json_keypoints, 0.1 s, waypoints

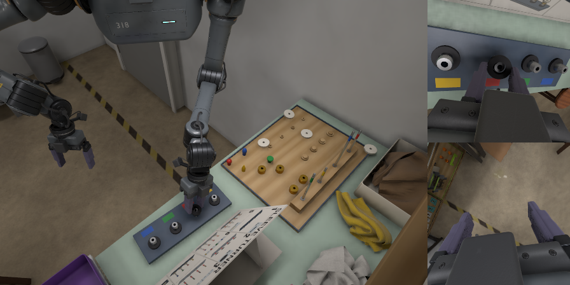R 303 -301 893, 25 -5 -97, -18 -98 0, 94. L 460 83 809, 29 -17 -94, 51 -81 30, 38. Base. Camera 874 127 1632, -63 4 -77, 9 100 -2
{"right": {"points": [272.8, -295.9, 1009.2, 312.9, -245.2, 893.1, 292.9, -357.4, 893.2]}, "left": {"points": [425.0, 103.6, 922.1, 474.7, 59.8, 817.9, 445.3, 106.8, 800.3]}, "base": [0.0, 0.0, 0.000]}

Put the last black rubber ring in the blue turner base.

{"right": {"points": [273.9, -296.4, 1009.4, 312.4, -244.8, 893.2, 293.6, -357.3, 892.9]}, "left": {"points": [444.2, 75.3, 925.2, 475.6, 58.3, 808.1, 450.3, 99.2, 805.3]}, "base": [-0.3, 0.0, 0.001]}
